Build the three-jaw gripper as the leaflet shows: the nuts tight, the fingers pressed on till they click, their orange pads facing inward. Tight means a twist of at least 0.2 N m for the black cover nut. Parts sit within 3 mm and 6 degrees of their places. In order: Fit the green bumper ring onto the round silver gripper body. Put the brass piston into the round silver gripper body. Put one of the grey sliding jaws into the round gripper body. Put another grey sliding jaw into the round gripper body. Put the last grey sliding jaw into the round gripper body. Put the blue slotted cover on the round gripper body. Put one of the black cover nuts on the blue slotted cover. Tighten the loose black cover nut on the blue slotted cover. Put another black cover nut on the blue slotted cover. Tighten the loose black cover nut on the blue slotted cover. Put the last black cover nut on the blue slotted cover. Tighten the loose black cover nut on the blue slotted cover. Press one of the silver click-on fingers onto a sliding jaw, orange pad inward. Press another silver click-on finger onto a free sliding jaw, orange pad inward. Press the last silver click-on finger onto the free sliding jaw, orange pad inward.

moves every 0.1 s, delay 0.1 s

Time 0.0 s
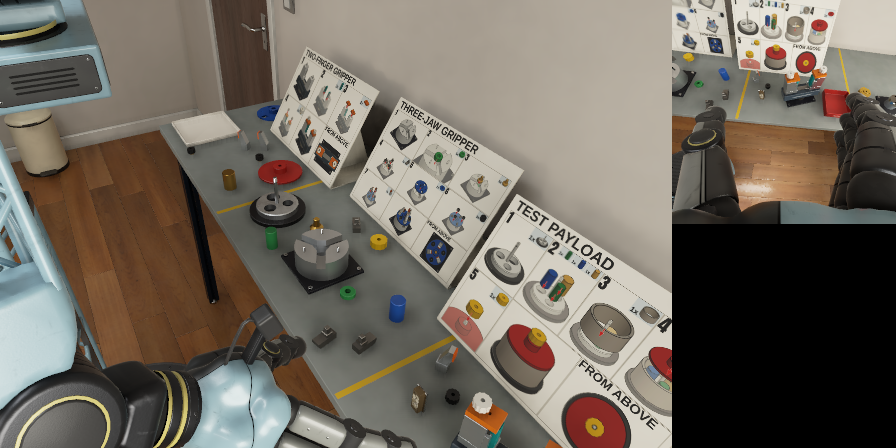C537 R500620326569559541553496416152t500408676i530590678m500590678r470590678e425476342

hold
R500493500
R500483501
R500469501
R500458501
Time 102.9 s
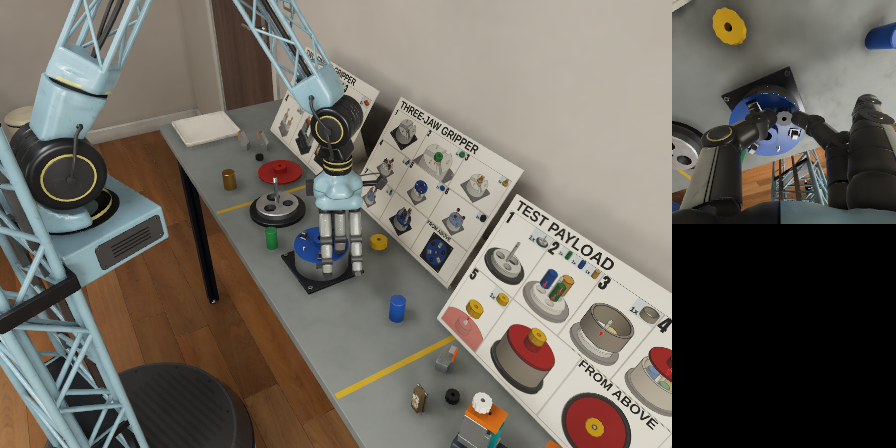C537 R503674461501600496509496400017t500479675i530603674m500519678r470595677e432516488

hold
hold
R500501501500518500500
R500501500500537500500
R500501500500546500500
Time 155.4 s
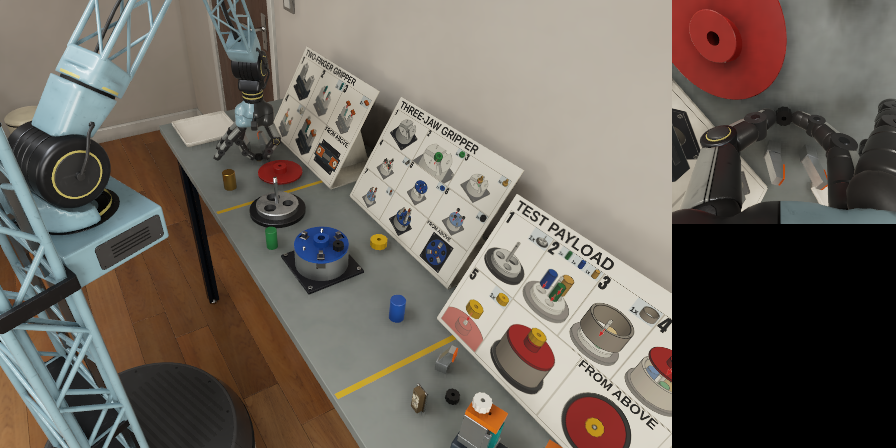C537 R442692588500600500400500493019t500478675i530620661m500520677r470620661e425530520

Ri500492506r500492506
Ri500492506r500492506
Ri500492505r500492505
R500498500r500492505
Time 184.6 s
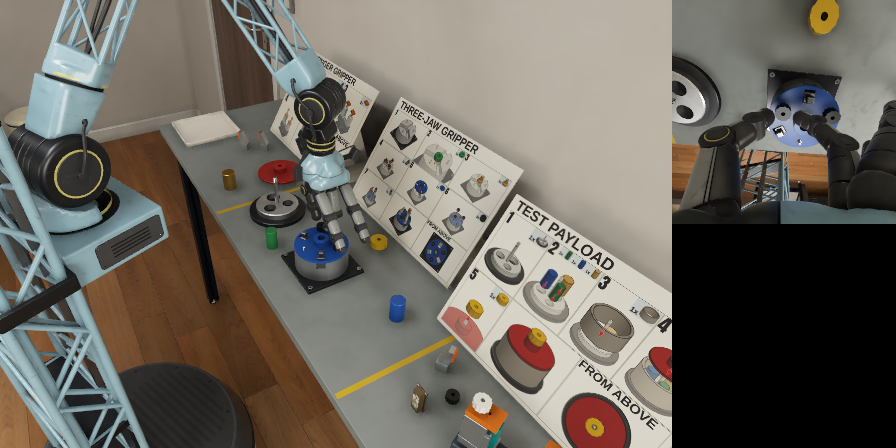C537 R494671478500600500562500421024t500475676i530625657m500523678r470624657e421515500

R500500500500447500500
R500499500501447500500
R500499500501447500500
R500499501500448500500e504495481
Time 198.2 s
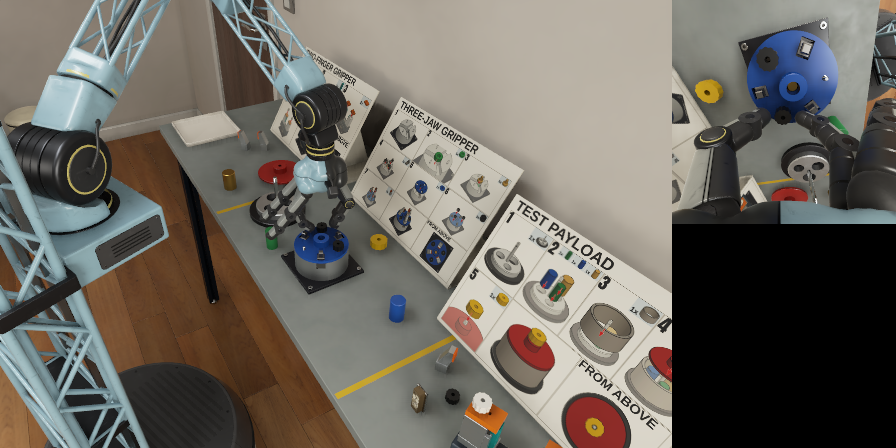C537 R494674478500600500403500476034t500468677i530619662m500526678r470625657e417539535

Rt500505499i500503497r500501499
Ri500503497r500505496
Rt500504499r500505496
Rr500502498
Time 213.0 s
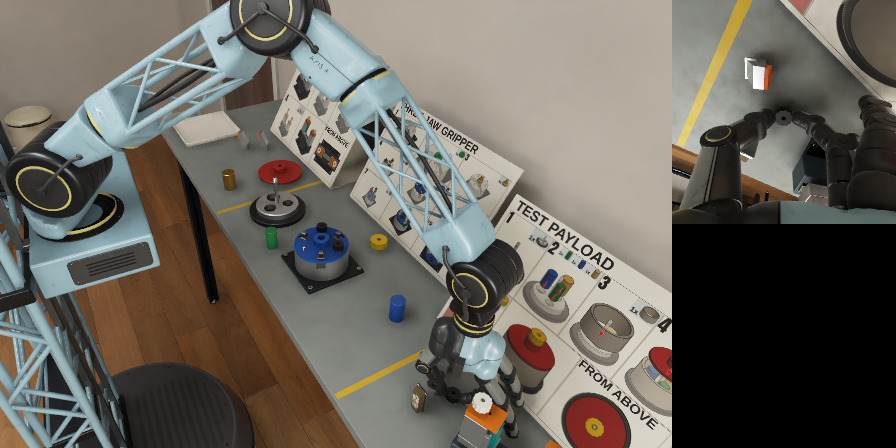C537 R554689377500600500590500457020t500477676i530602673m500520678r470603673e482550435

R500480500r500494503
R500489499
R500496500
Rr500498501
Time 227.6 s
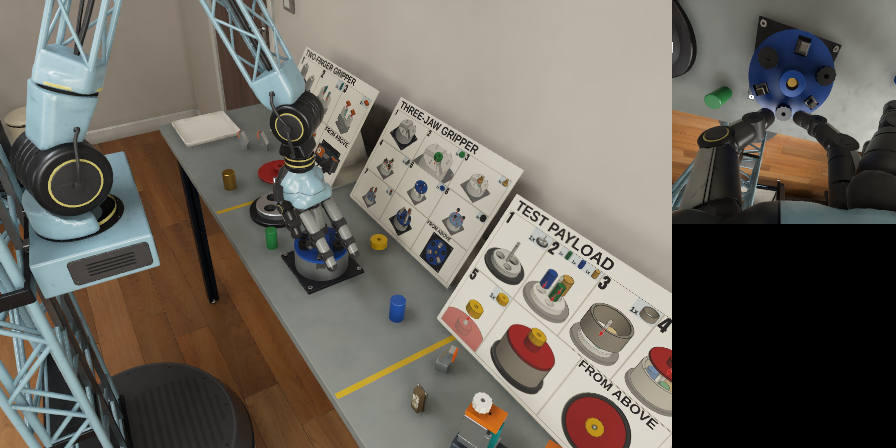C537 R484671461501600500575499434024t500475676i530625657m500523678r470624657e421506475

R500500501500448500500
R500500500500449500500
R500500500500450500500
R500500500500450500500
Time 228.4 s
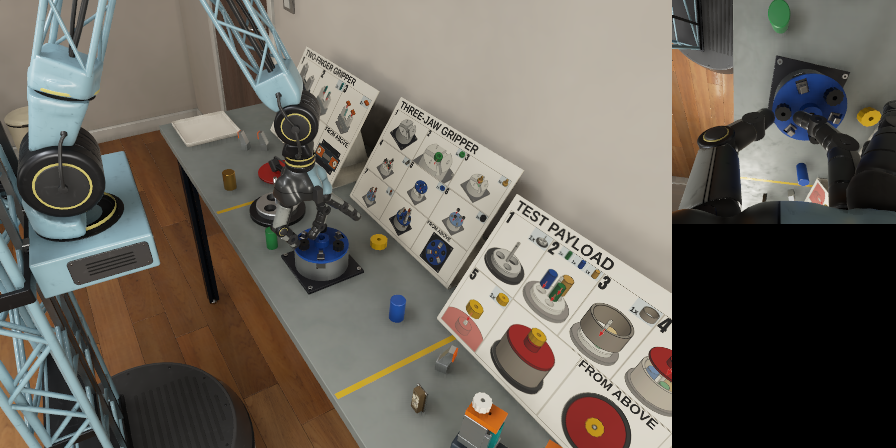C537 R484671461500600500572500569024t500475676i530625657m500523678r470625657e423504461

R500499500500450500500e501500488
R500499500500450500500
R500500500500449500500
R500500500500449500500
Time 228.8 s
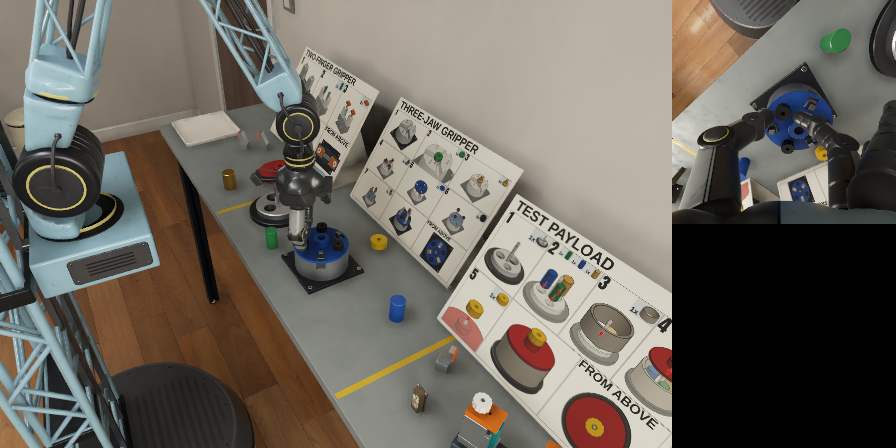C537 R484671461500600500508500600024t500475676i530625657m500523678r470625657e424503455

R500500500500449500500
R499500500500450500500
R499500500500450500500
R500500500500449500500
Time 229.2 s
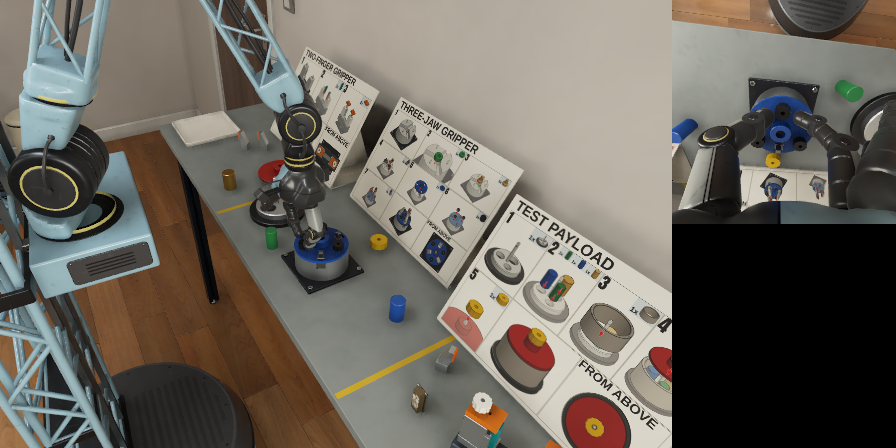C537 R484671461500600500439500579024t500475676i530625657m500523678r470625657e425503449

R500500500500449500500
R500500500500450500500t500501500m500498500e502501488
R500502500500456500500t500504500m500495500
R500503500501464500500
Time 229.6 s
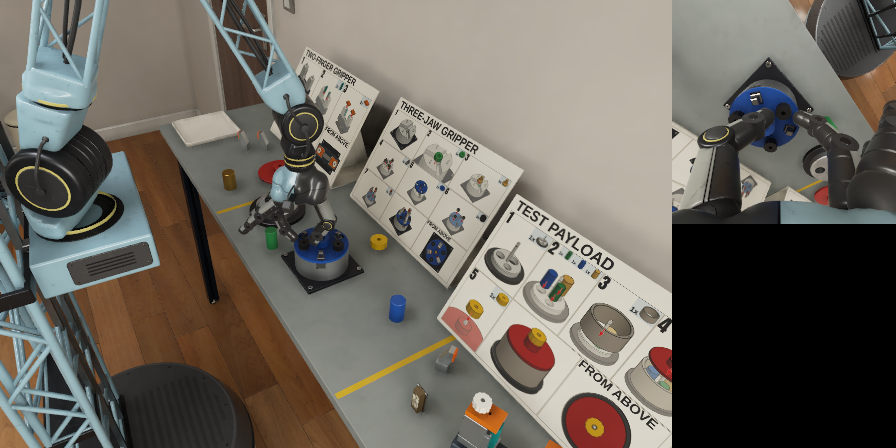C537 R484671461500600500402500518023t500475676i530625657m500522678r470625657e426503444

R500503500501479500500t500504500m500495500
R500503499500495500500t500504500m500496500
R500502500500513500500t500504501m500499500e502501499
R500502500500529500500t500502499i500499501m500495498r500499501
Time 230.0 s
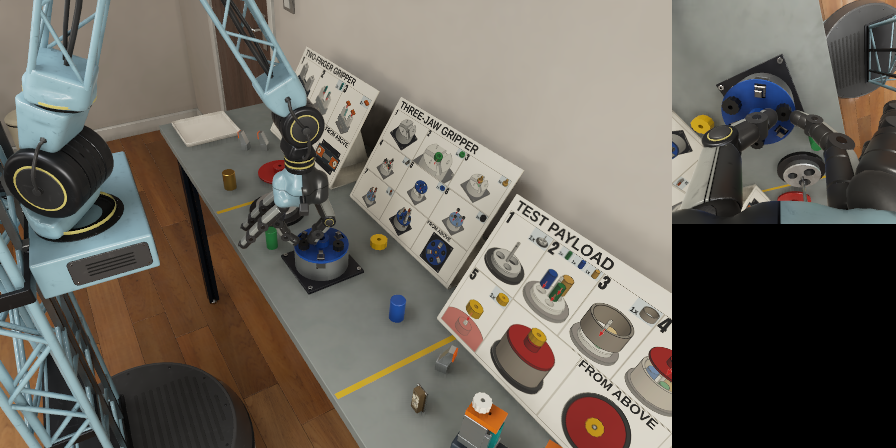C537 R484672461500600500400500495015t500479676i530625657m500518678r470625657e427504441

R500502500500541500500t500503498i500495504m500492497r500495504
R500502501500549500500i500493506r500493506
R500501500500552500500i500493506r500493506
R500501499500552500500i500494505m500494498r500494504
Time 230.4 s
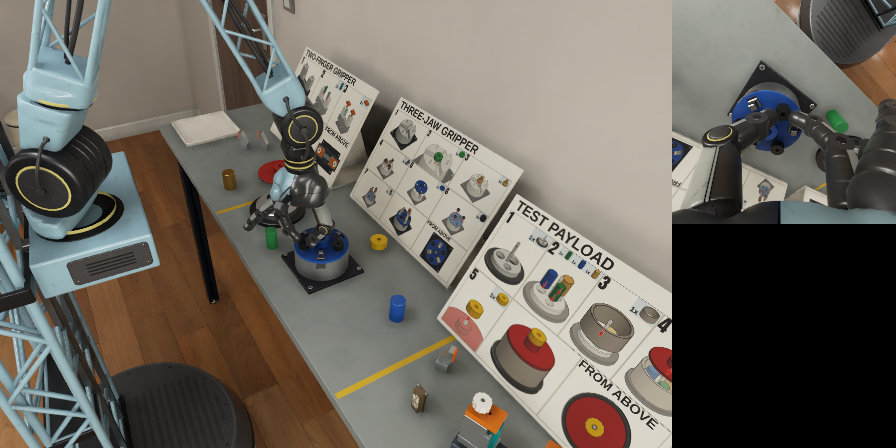C537 R484672461500600500414500551014t500480675i530620661m500517677r470619661e427504444

R500501500500552500500
R500501500500553501500r500497502
R500501500500553501500
R500501499500552501500
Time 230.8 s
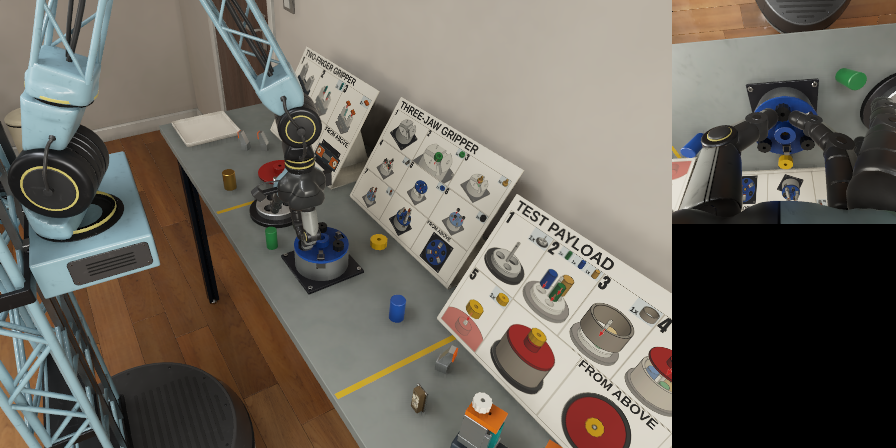C537 R484672461500600500471500596013t500480675i530615665m500516677r470614665e426504450

R499501500500552500500
R499501500500552500500
R499501500500552500500
R499502500500552501500
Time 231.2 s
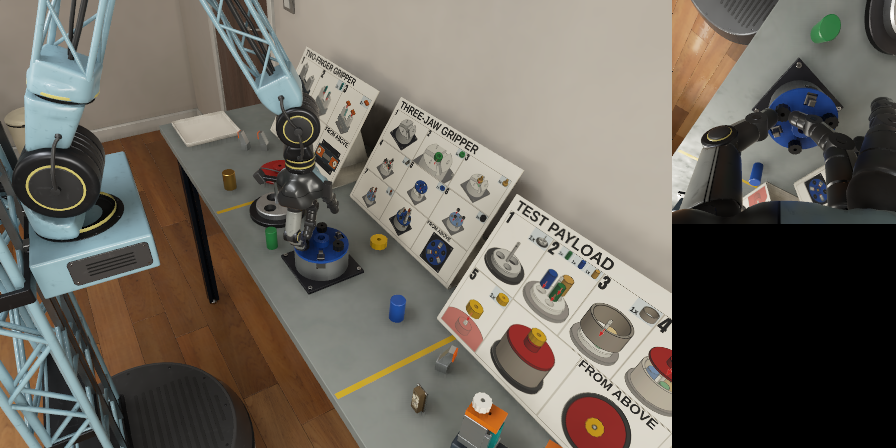C537 R485672461501600500543499590013t500480675i530615665m500516677r470614666e425504455

R499502500500552501500
R499501500500553500500
R499501500500554500500e498502521
R499502500500554500500
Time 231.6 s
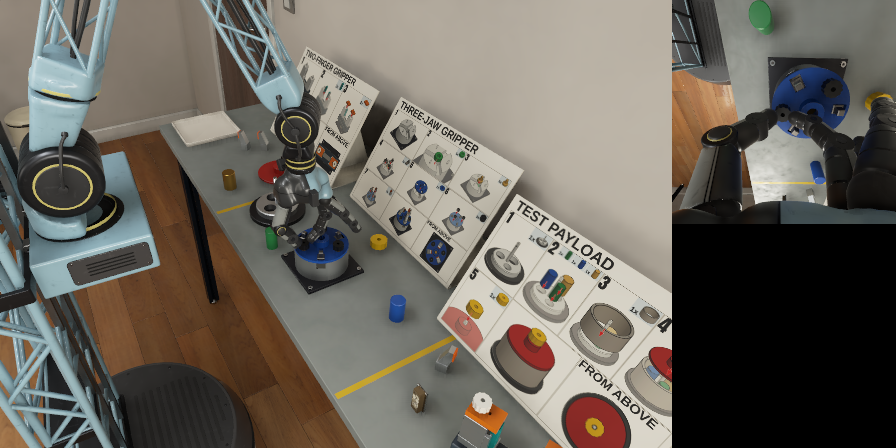C537 R485672461501600500593499538013t500480675i530615665m500516677r470614666e424504461

R499502500500554501500i500499501
R499502500500555501500
R499502500500555500500
R499502500500554500500i500502499
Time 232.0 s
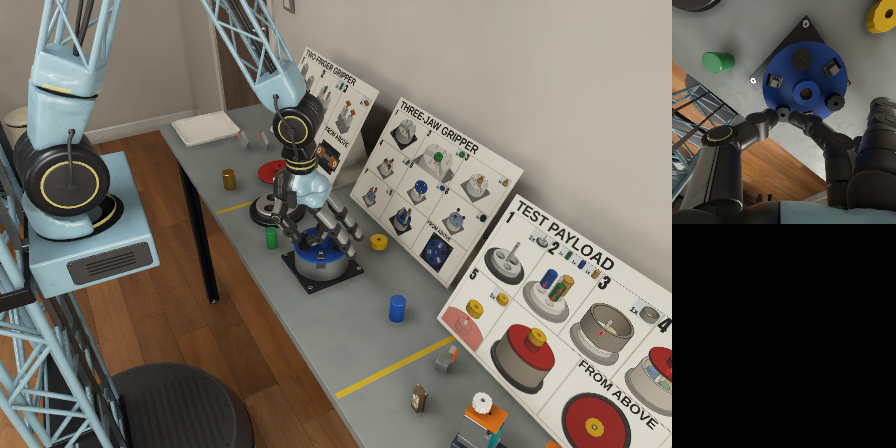C537 R485672461500600500593500463012t500481675i530615665m500516677r470614666e423505469

R498502500500554500500
R499502500500555500500i500503498
R499502501500555500500
R499502501500554501500e498509529
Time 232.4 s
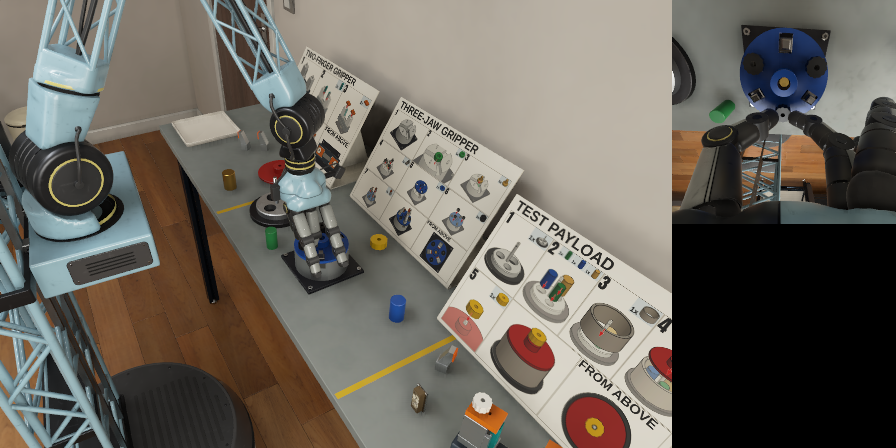C537 R485672461501600500549500413012t500481675i530616665m500516677r470613666e422507477

R499502501500554501500
R499502501500555500500
R499502501500555500500
R499502501500554500500
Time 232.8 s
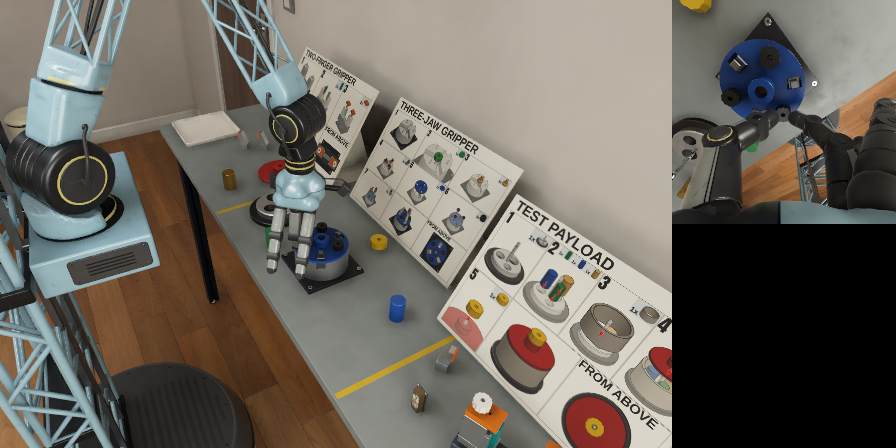C537 R484672461500600500475500403012t500481674i530618663m500516677r470613666e420510488

R499502501500554500500
R499502501500549500500e499517534
R500502500500541500500
R501502500500526500500
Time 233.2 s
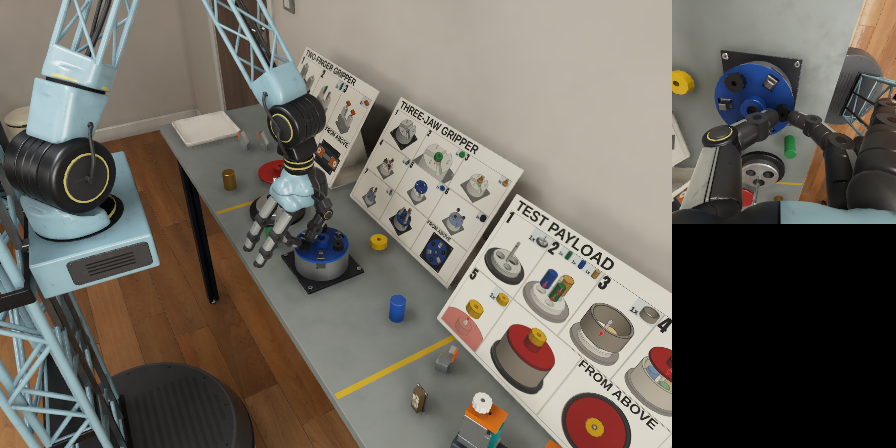C537 R484672461500600501412501452011t500481675i530618663m500515677r470613666e419516501

hold
hold
hold
R500499500
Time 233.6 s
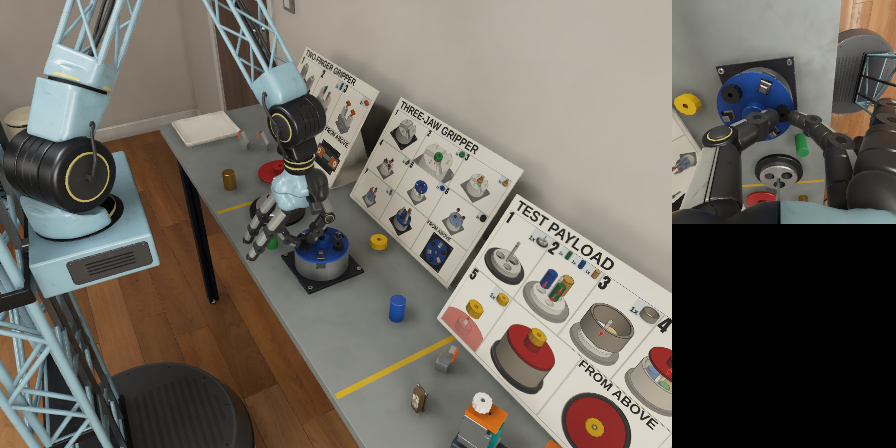C537 R484672461500600501406501466011t500481674i530618663m500515677r470613666e419518505

R500497500500498500500t500499501i500502498m500499500r500504497
R500497500500487500500t500496501i500505495m500505501r500509493
R501499500500473500500t500494502i500507494m500510502r500510492
R501499500500459500500t500495501
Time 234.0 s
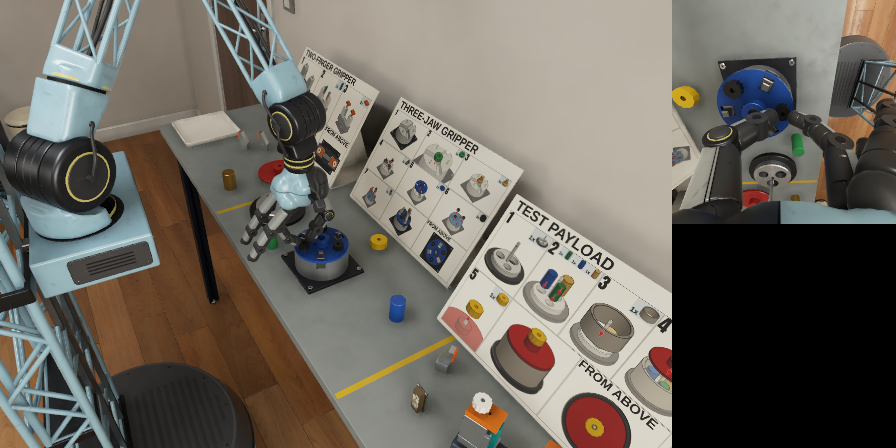C537 R484671461500600501411501454014t500479675i530621660m500516677r470619661e418517504

R501499500500451500500r500504497
R500499501500447500500t500498500
R500500500500446500500
R501500500500447500500
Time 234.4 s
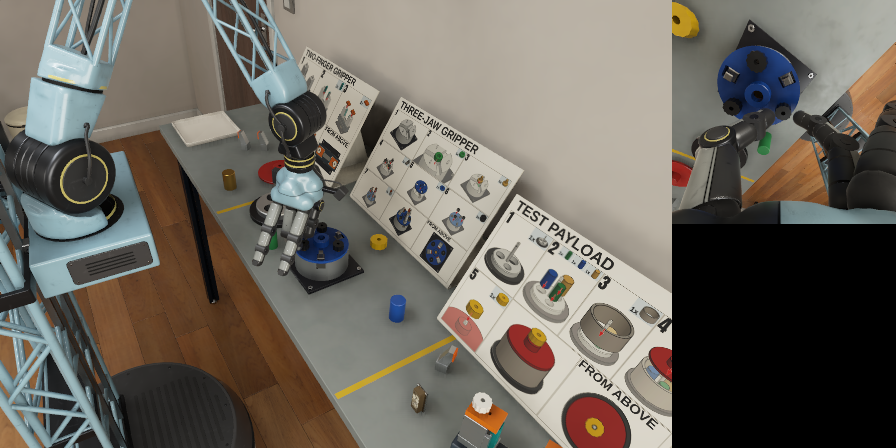C537 R484671461500600500462500407024t500475676i530625657m500523678r470625657e419511492

R500499500500447500500
R500499501500447500500
R500500500501447500500
R501500500501447500500
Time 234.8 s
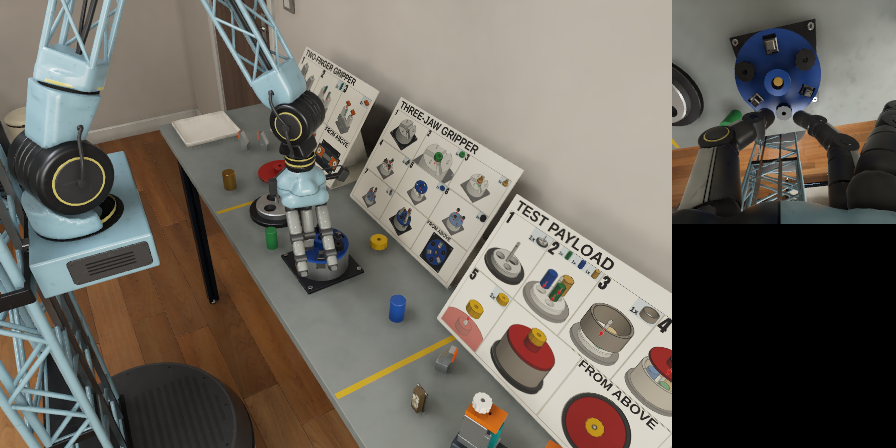C537 R484671461500600500528500404024t500475676i530625657m500523678r470625657e420507481

R501500499500447500500e502496480
R500499500500447500500
R499500501500448500500
R500500500500449500500
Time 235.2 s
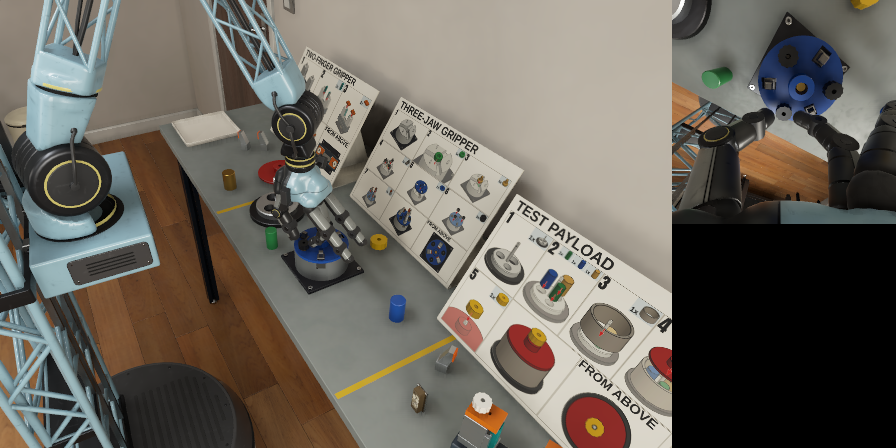C537 R484671461500600500591500460025t500475676i530625657m500523678r470625657e422505472

R500500500500450500500
R500499500501450500500
R500499500501449500500
R500500500500449500500
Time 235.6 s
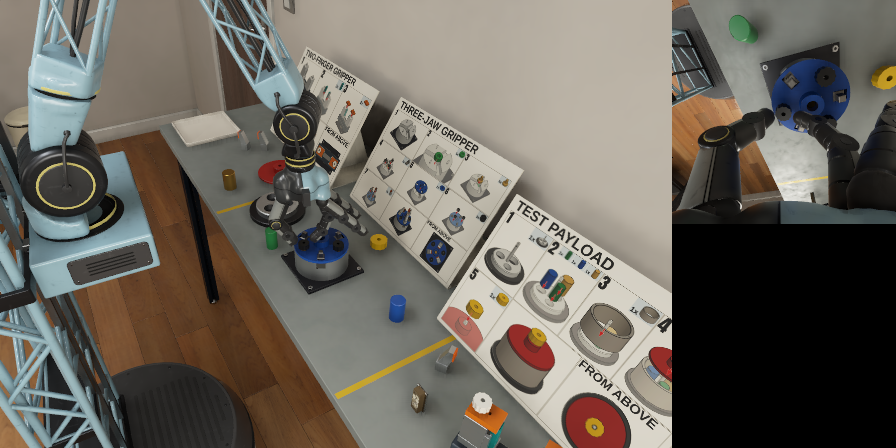C537 R484671461500600500597500522025t500475676i530625657m500523678r470625657e423504464

R500500501500450500500
R500500501500450500500e502499489
R500500499500449500500
R500500500500449500500
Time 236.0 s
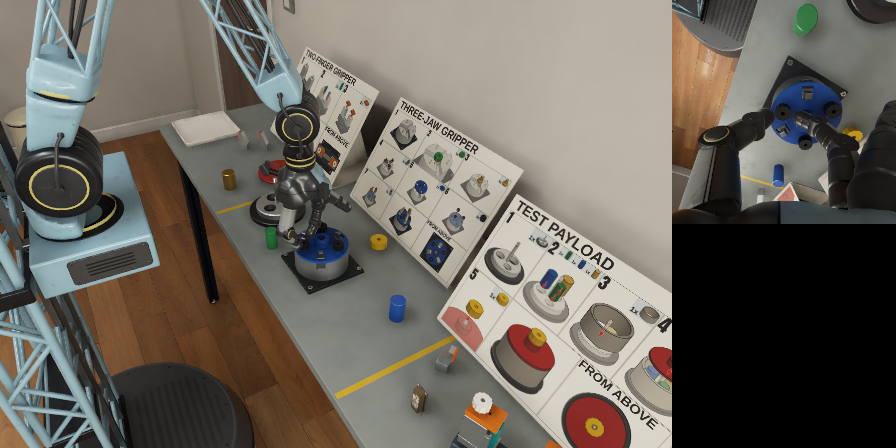C537 R484671461500600500549500587025t500475676i530625657m500523678r470625657e424503458

R500500500500449500500
R500500500500450500500
R499500500500450500500
R500500500500449500500
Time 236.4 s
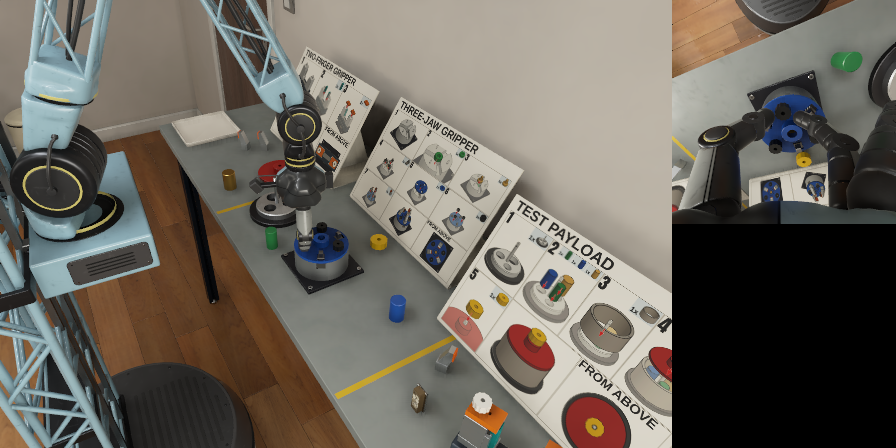C537 R484671461500600500478500598025t500475676i530625657m500523678r470625657e425503452

R500500500501449500500
R500500500501449500500
R500500500500450499500
R499499500500450499500m500499500e501500490
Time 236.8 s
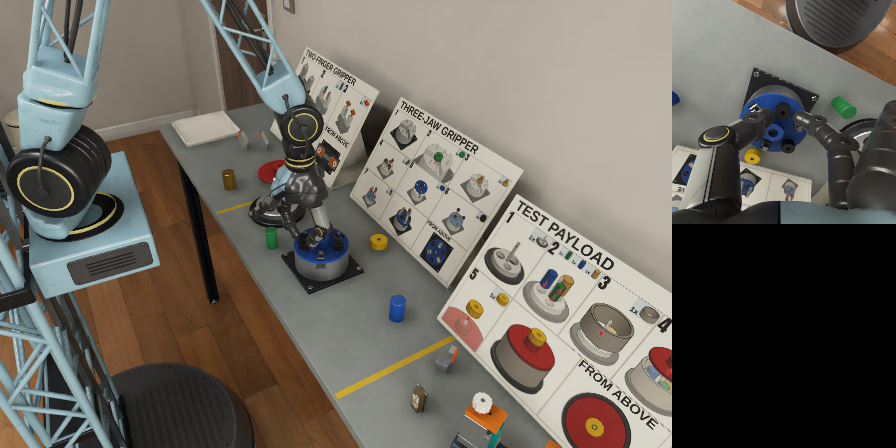C537 R484671461500600500418500557025t500475676i530625657m500523678r470625657e426503446

R499500500500453500500t500504500m500496500
R500502500500459500500t500505500m500495500
R501504499500473500500t500505500m500495500
R500504500500488500500t500505500m500495500
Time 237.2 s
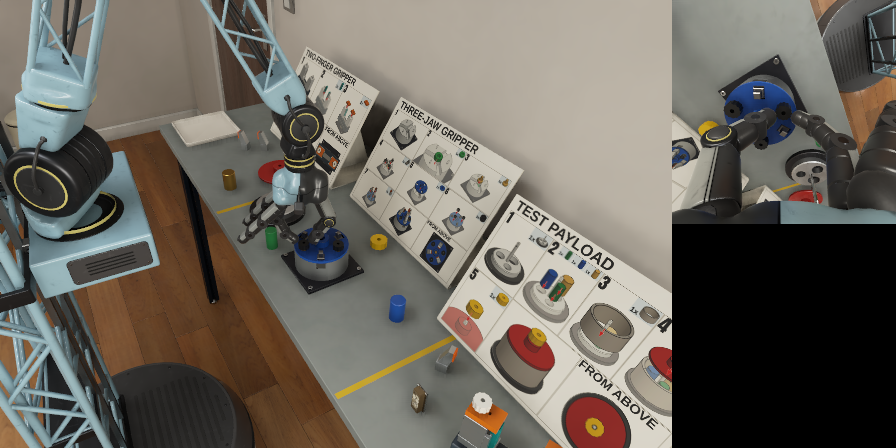C537 R484671461500600500400500503019t500477676i530625657m500520678r470625657e427504441

R500503501500506500500t500502499i500499501m500496499e503502495
R500502501500523500500t500504498i500497502m500493497r500497502
R500502500500537500500i500496504r500496504
R500501501500546500500i500496504r500495504
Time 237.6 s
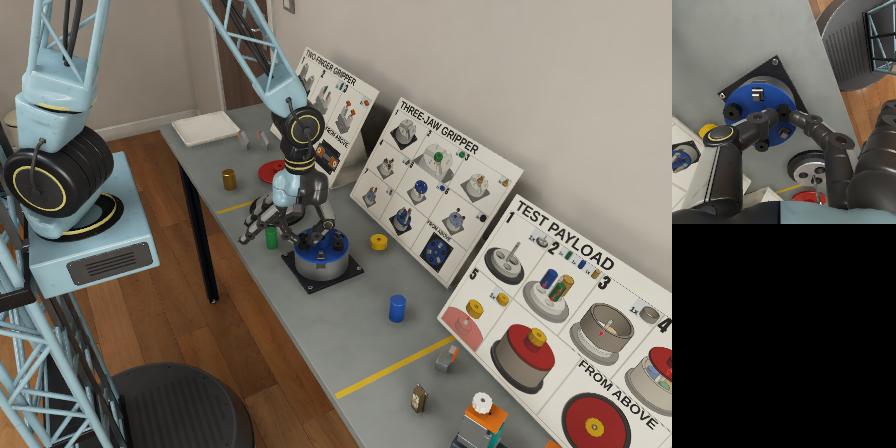C537 R484672461500600500401500512012t500481675i530623659m500516677r470623659e428504440

R500501501500551500500i500493505r500493505
R500501500500552500500i500497503r500495504
R500501500500552500500r500495503
R500501500500552500500
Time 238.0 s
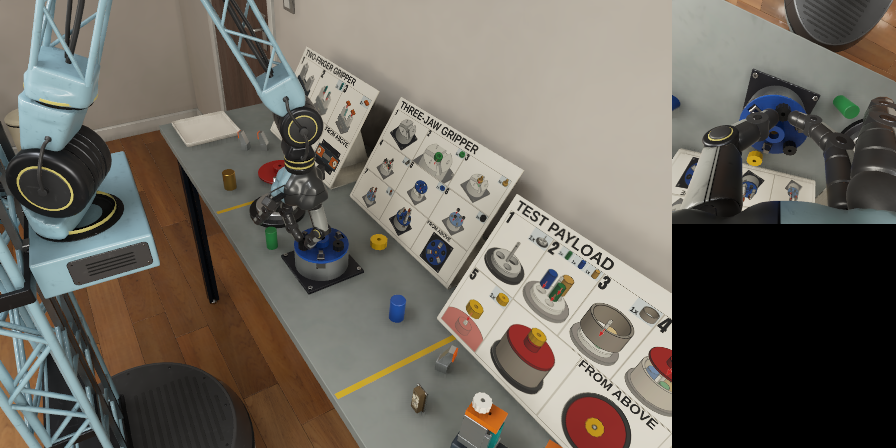C537 R484672461500600500432500574011t500481675i530615666m500515677r470616664e427504446

R500501500500553500500
R500501500501553501500
R500501500501552501500
R499502500500552500500
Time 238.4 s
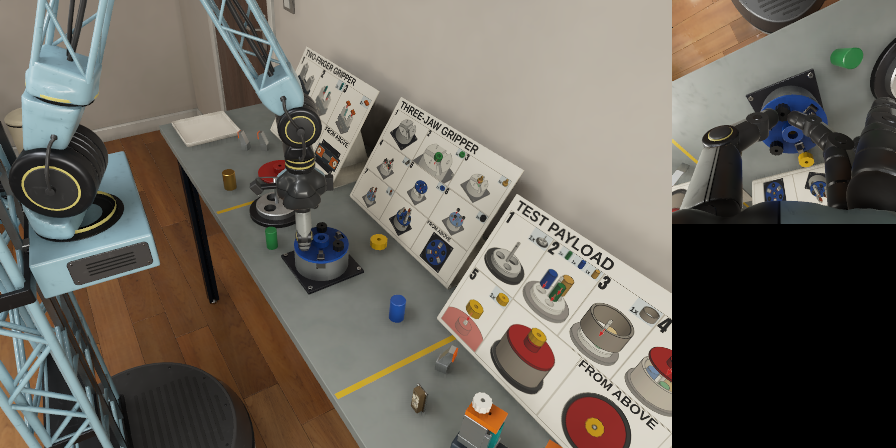C537 R485672461500600501500499600011t500481675i530616664m500515677r470613665e426504451

R499502500500552500500
R499501500500552501500
R499502500500552501500t500504499m500497500r500500501
R499502500500553501500
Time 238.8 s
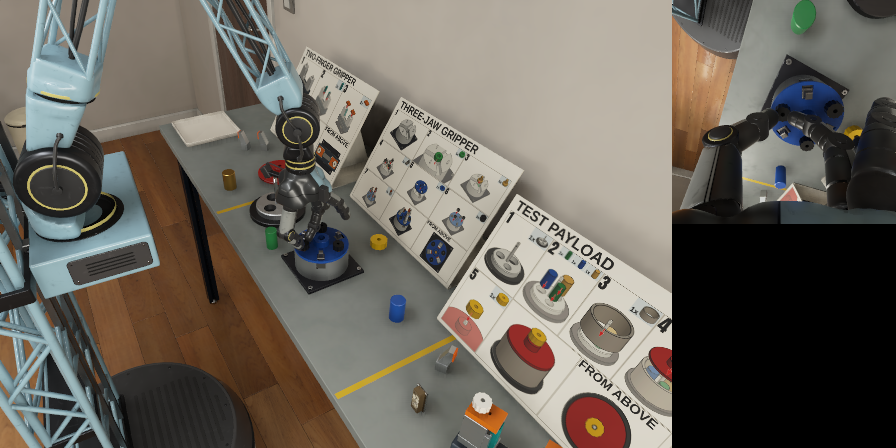C537 R485672461500600501567499574010t500481675i530617664m500515677r470613665e425504457

R499502500500553500500e498502521
R499502500500554500500m500495499
R499502500500554500500
R499502499500555501500
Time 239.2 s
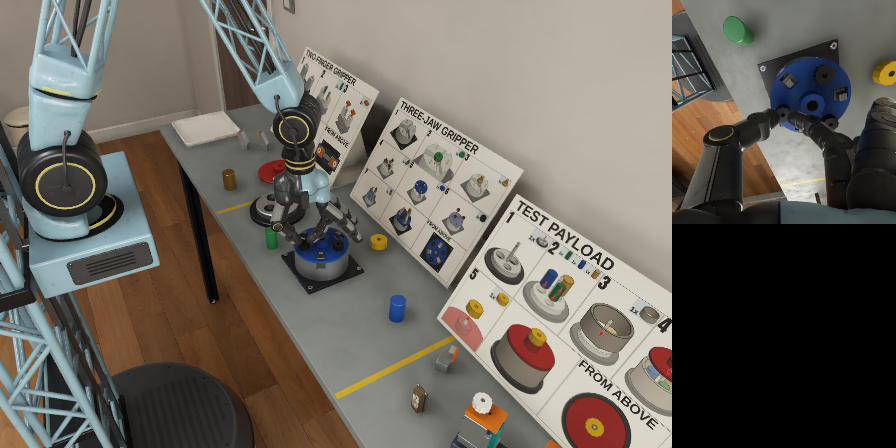C537 R485672461501600500600499508009t500482675i530617664m500515677r470614666e424504464

R499502499500555501500
R499503500500555501500
R499502500500554500500
R499502500500554500500
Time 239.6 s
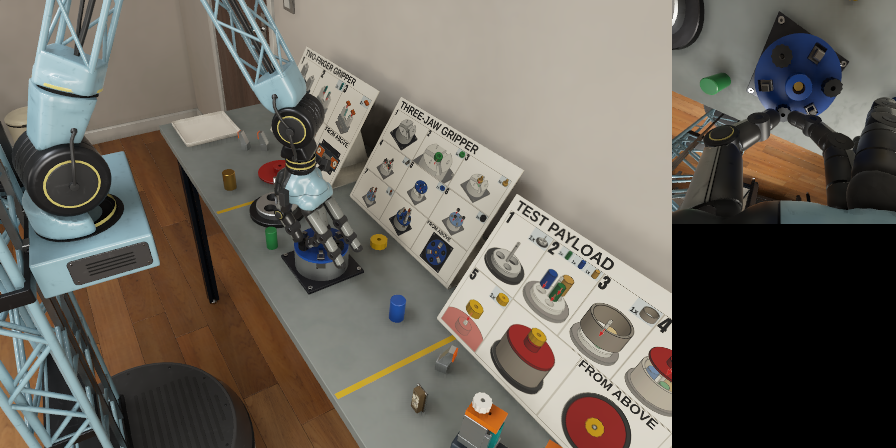C537 R485672461500600501577500436009t500482675i530617664m500515677r470613666e423506472

R499503500500555500500
R498503500500555501500
R498503501500554501500e498510531
R499503501500554500500
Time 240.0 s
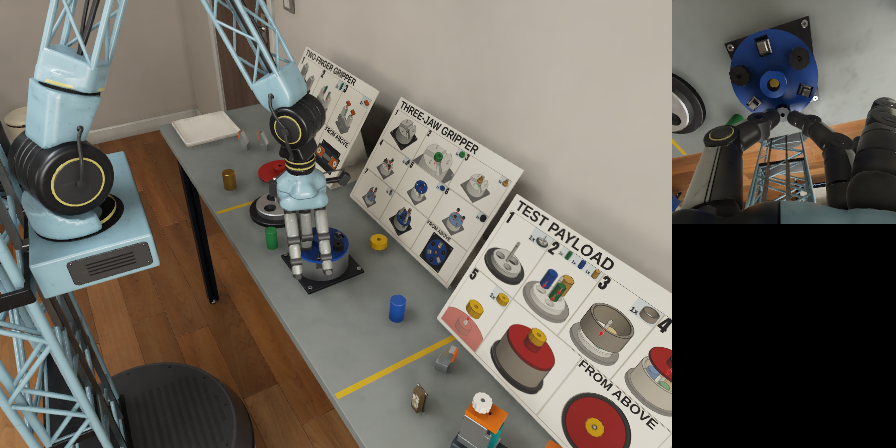C537 R485672461500600501511501401009t500483675i530617664m500515677r470613666e422508480

R499503501499555500500
R499503501500555500500
R499503501500555500500
R499503501500551500500
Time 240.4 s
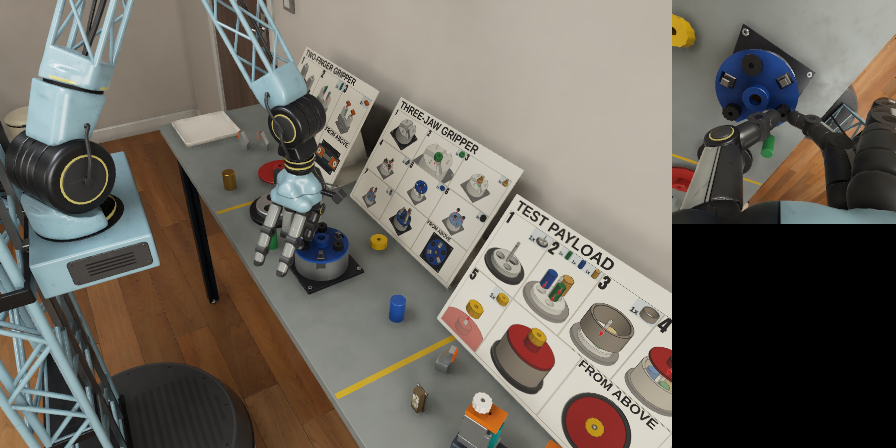C537 R484672461501600500439501421008t500483674i530617664m500515677r470613666e420512493

R500503501500544501500
R500503501500532500500
R500503501500517500500t500503499i500501499m500494498r500499500
R500503500
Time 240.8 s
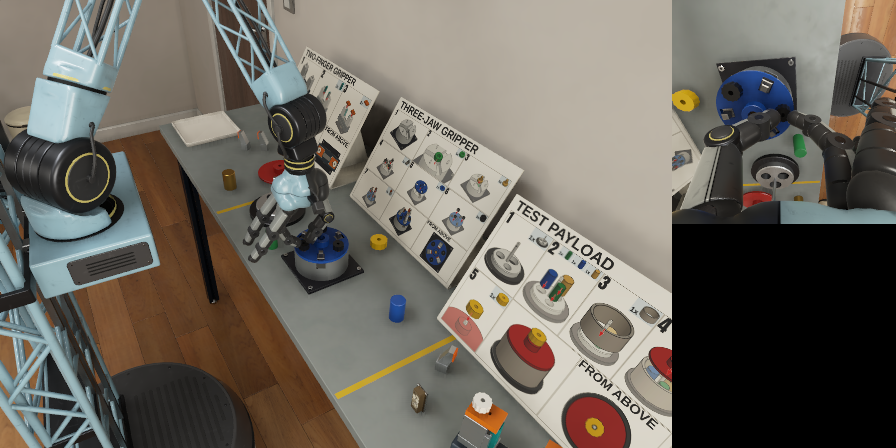C537 R484672461501600500407501464008t500483674i530617664m500514677r470613666e419517503

Ri500501499m500493498r500498501
Rt500504499i500501499m500492497r500498502
R500501500t500503500i500504497m500493498r500499501
R500498500t500499500i500505496m500499499r500505497
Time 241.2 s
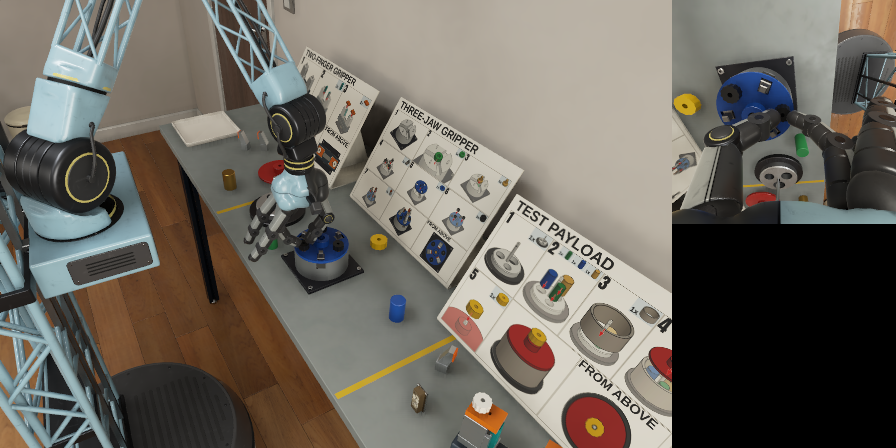C537 R484672461500600500406500466007t500483674i530613666m500514677r470611667e419518504

R500497500500494500500t500494501i500509493m500507501r500511491
R501497500500481500500t500491502i500509492m500510502r500512490
R501498499500467500500t500493501m500509502
R501499499500455500500i500505496
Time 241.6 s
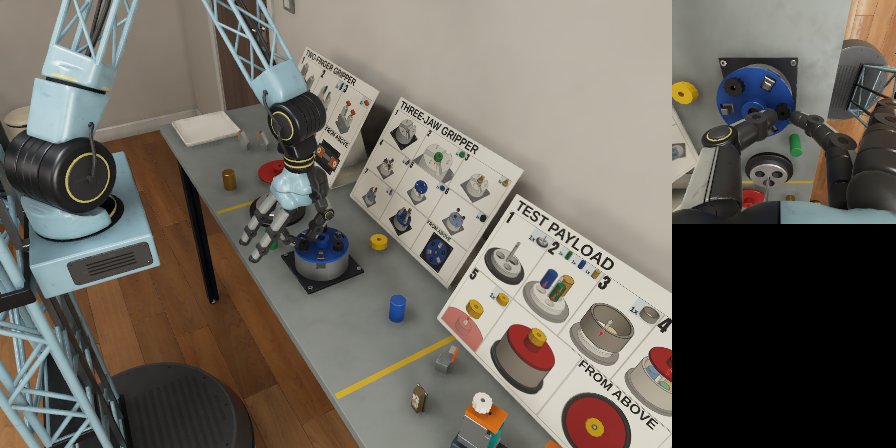C537 R484671461500600500414500450019t500478676i530620661m500520678r470622659e418516502

R500500500500449500500i500505496
R500500501500447500500
R500500501500447500500i500501499e503489474
R501499501500447500500i500501499
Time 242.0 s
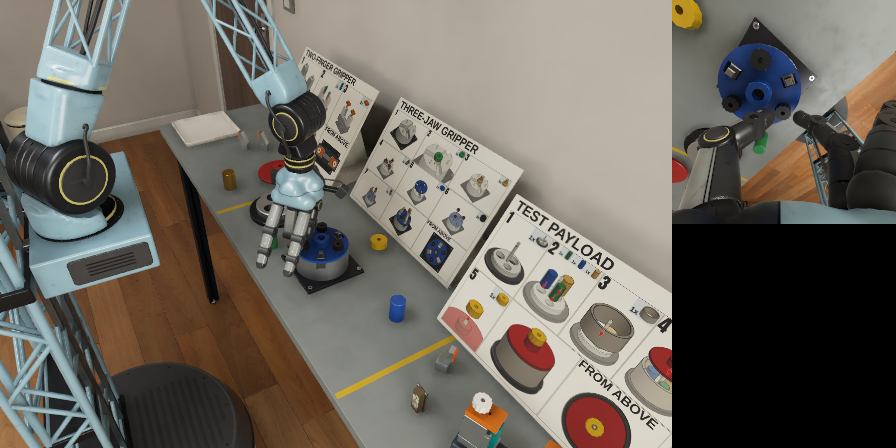C537 R484671461500600500469500405024t500475676i530624658m500523678r470624657e419511490

R500499500500447500500i500502498
R501500499501447500500
R500500499501447500500
R501500500500447500500
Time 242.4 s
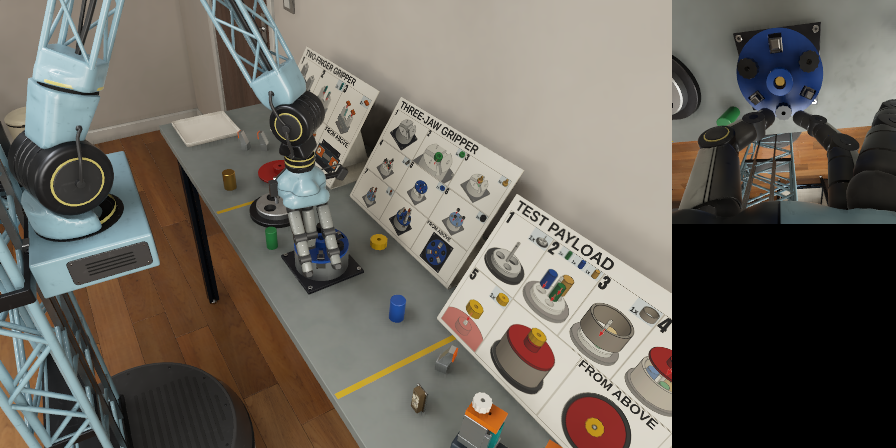C537 R484671461500600500544500410024t500475676i530623659m500523678r470624657e421507479

R500499501500447500500
R500499501500447500500
R500500500500448500500
R500500500500449500500e502498485
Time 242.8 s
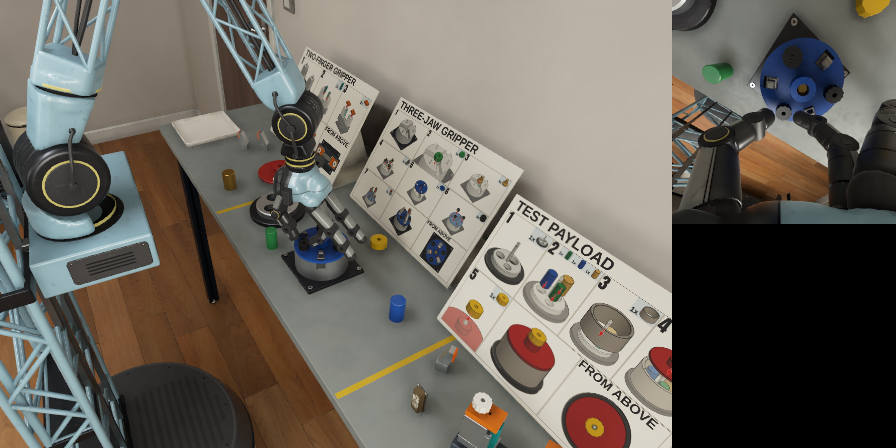C537 R485671461500600500594500466024t500475676i530623659m500523678r470624657e422505470

R500500501500450500500
R500500501500450500500
R500500500500449500500
R500500500500449500500
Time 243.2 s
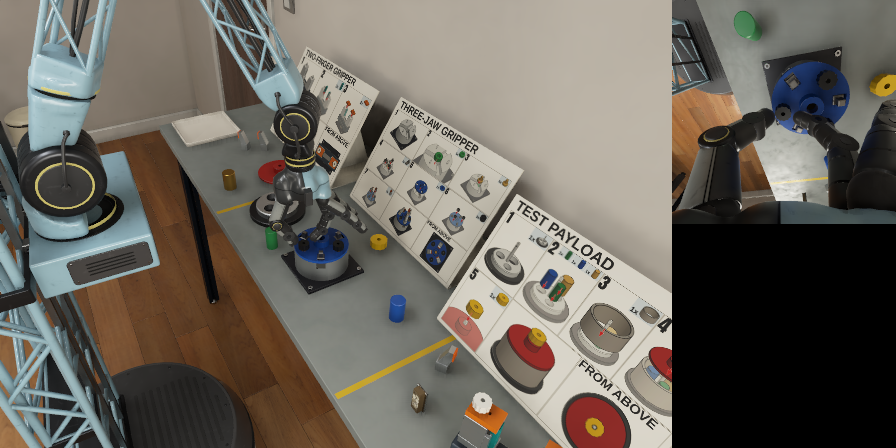C537 R485671461500600500592500538024t500475676i530623659m500523678r470624657e423504464

R500499500500449500500
R500499500500450500500
R500500500500450500500
R499500500500449500500
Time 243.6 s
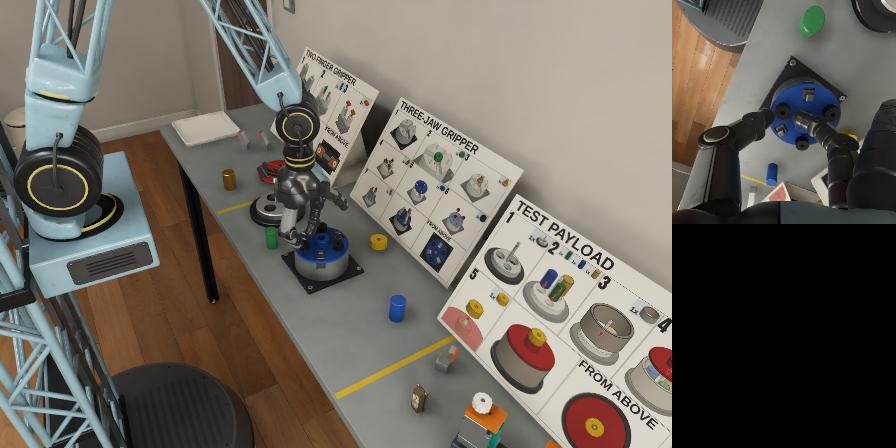C537 R484671461500600500543500590024t500475676i530623659m500523678r470624657e424503457

R499500500500449500500e502500488
R500500500500450500500
R500500500500450500500
R500500500500449500500
